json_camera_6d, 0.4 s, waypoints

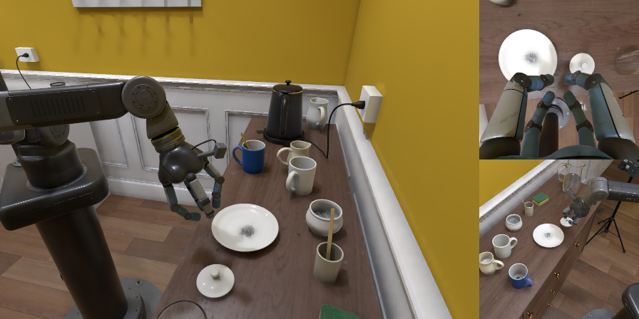R -72 103 566, 39 86 34, -83 48 -28, 29, tips 0 -23 146, 22 0 147, 0 23 147, -22 0 146. Camera 500, 0 -87 -50
{"arm": {"position": [-0.072, 0.103, 0.566], "rotation": [0.404, 0.171, -0.899, -0.829, 0.484, -0.280], "gripper": 0.029, "thumb": [0.000, -0.023, 0.146], "index": [0.022, 0.000, 0.147], "middle": [0.000, 0.023, 0.147], "ring": [-0.022, 0.000, 0.146]}}

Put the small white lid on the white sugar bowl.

{"arm": {"position": [-0.068, 0.194, 0.526], "rotation": [0.469, 0.172, -0.866, -0.796, 0.508, -0.330], "gripper": 0.029, "thumb": [0.000, -0.022, 0.146], "index": [0.022, 0.000, 0.147], "middle": [0.000, 0.023, 0.147], "ring": [-0.022, 0.000, 0.146]}}
